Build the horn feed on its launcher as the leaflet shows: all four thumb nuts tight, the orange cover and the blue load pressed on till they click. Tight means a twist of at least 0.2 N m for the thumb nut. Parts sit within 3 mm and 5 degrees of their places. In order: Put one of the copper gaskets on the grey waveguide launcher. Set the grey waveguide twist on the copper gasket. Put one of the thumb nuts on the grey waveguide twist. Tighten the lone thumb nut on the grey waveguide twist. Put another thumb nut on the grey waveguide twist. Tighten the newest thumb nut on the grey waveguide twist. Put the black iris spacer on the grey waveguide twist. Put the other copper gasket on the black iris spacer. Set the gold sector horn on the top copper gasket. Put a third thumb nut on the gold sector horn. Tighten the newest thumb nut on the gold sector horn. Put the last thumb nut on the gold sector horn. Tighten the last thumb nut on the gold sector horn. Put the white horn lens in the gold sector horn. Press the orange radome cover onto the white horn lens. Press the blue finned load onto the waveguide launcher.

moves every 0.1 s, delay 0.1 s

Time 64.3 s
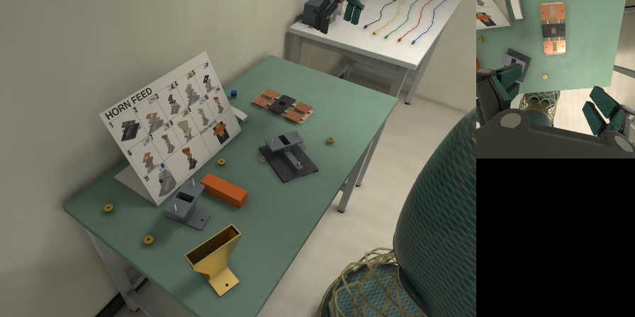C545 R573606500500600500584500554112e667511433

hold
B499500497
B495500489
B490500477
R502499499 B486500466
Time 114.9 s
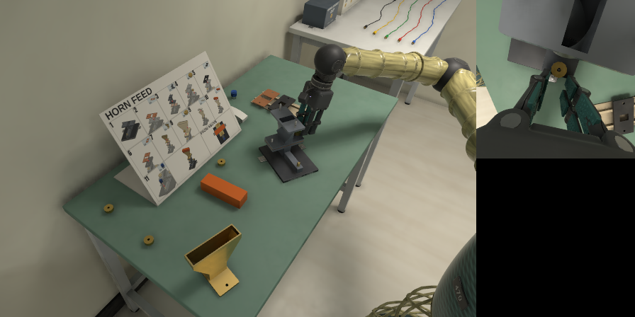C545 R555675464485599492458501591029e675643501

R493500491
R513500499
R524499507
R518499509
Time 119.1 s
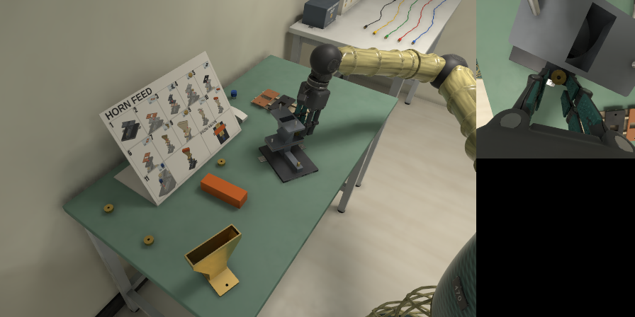C545 R554674463485598490447500585034e675644500

hold
R500483500
R500466500
R500450499
R499441498
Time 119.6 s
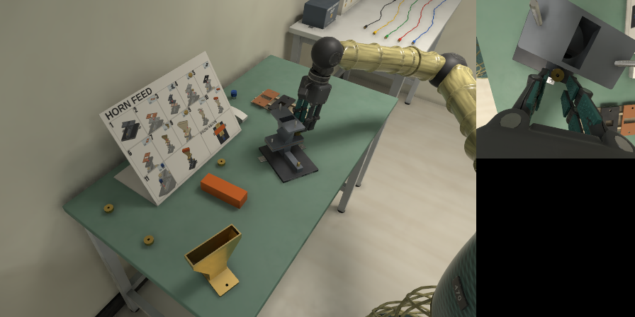C545 R554665463485598490447500585034e673640501

R497437497500502499500
R491440495500505499504
R474457489501515500500
R457479482501524500500
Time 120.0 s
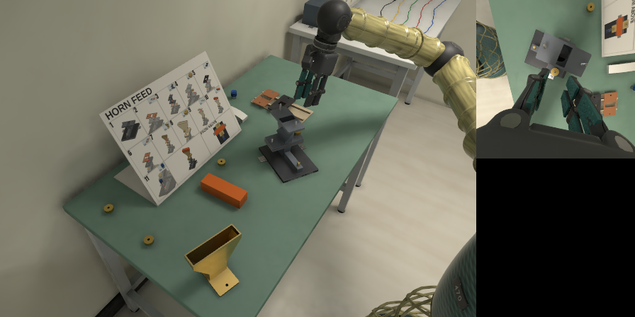C545 R551639462484598491453500588038e662627502

R448504479500528499500
R447522479500529500500
R448531479500529501500
R448533479500529501500
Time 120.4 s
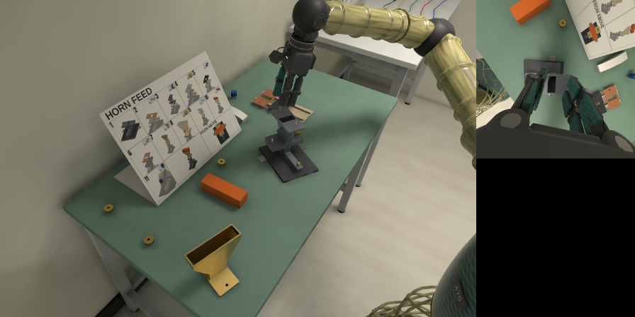C545 R529642453484599499492500600038e644609499

R448532479500529501500e449475488
R449533480500528501504e447479486
R451537481500526501500e447483484
R455541483500524501500e449488483
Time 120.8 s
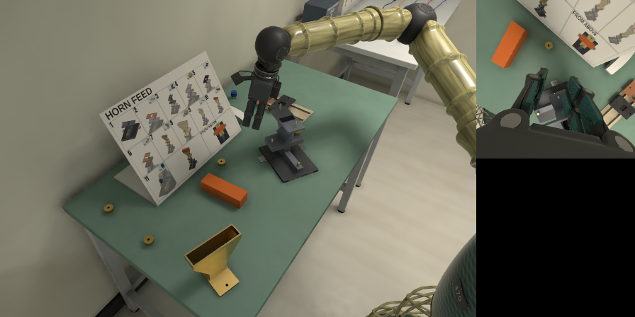C545 R507656445485599506534500594042e621599493

R464545486500519501500e456497485
R473546490500514501500e466504489
R485540494500508501500e478508494
R493531497500504501503
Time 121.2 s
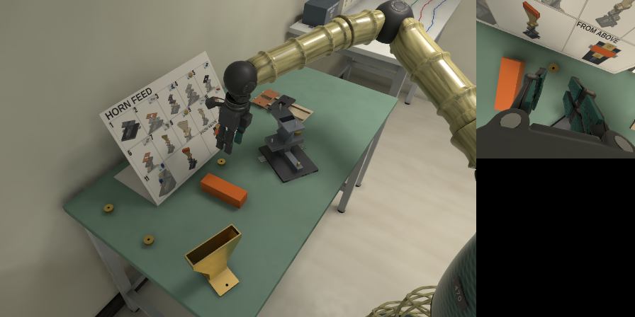C545 R493675439487599510556499583042e605599487

R498517499500501502503
R500506499500500501497
hold
hold
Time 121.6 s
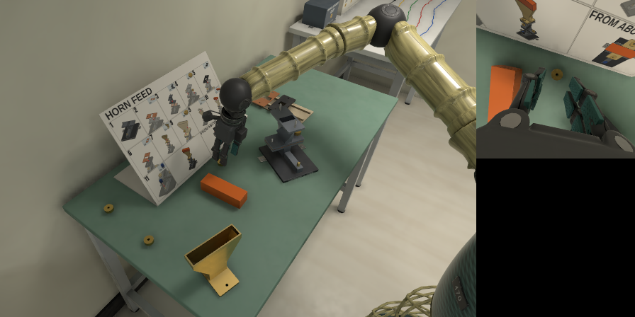C545 R492681439487599510558500581045e604600487

hold
hold
hold
hold
R501506500
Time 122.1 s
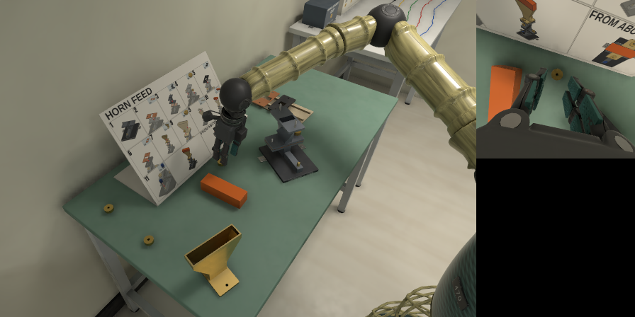C545 R492681439487599510558500581040e604600487

R501513500
R501518499
R501519499500499500500
R501515499
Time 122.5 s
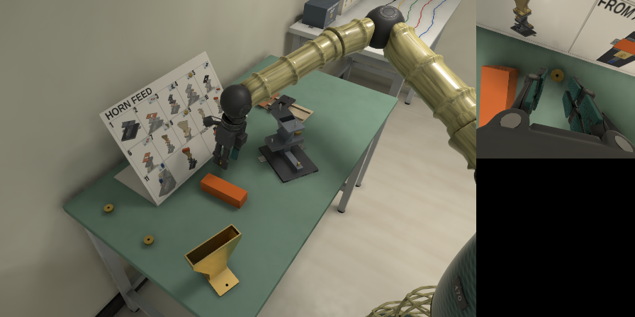C545 R493688439487599510558500582040e604602488

R501509499e500506502
hold
hold
R500500499
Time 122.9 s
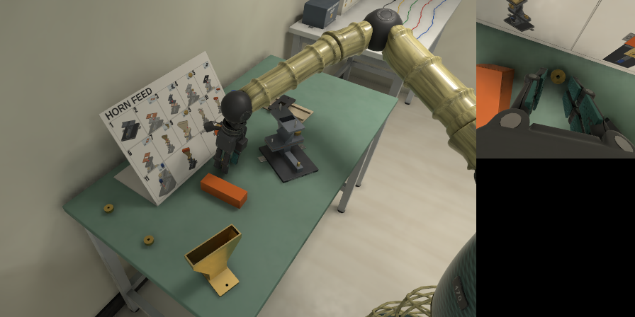C545 R493691439486599510557500582040e603603488

R500500499500500500474
hold
hold
hold
hold
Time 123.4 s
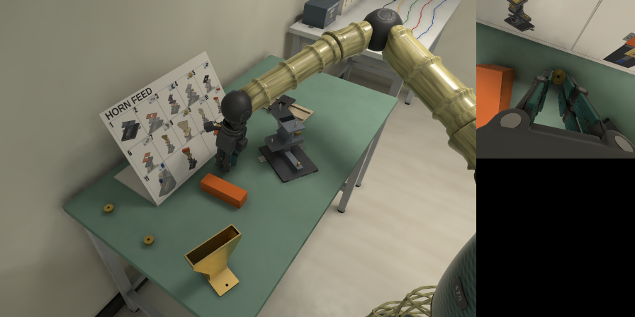C545 R493691439486599510557500582023e603604488

hold
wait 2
R505490500500508500500
R510481499500518500500
R514477499500526500500e507490500
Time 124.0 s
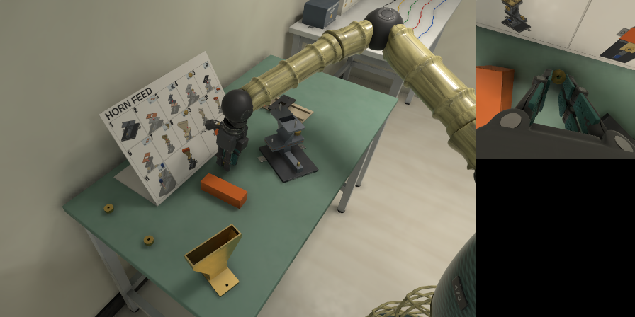C545 R495687439487599511567500574023e605602488

R517479499501532500500e506490499
R518481500501535499500e505491499
R519483501500536499500e505492499
R518484502500536499500e506492500
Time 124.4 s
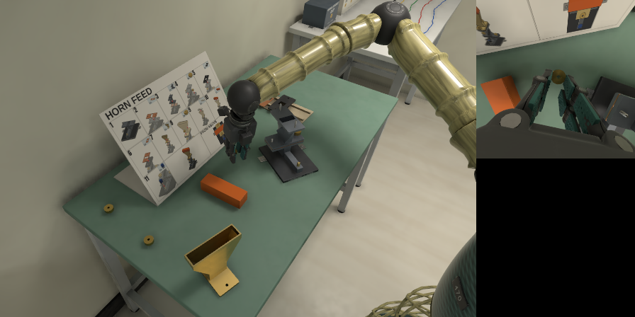C545 R502679439494599516595500532023e608598488

R518485502500536499500e506493500
R517485502500536500500e507493500
R518486504500536500500e509495501
R518485505500536499500e510496502
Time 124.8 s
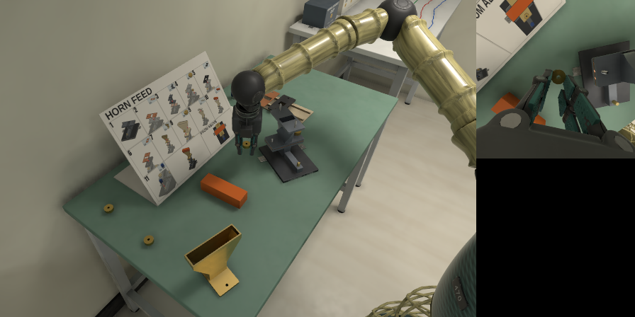C545 R510672440503599517598501479023e612595489

R518485505500536499500e510496502
R518485505500535499500e512497503
R518487505500533499500e514499504
R512491504500523500500
